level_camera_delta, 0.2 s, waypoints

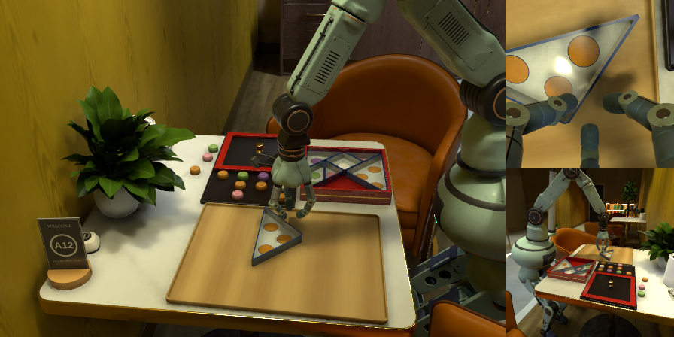R 75 722 1036, 0 100 0, 80 0 60, 28, tips 0 -22 146, 19 11 146, -19 11 146. Base. Camera 1538, -1 50 86, 100 2 0

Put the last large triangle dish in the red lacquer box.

R500505499500500500501t500500500i500500500m500500500
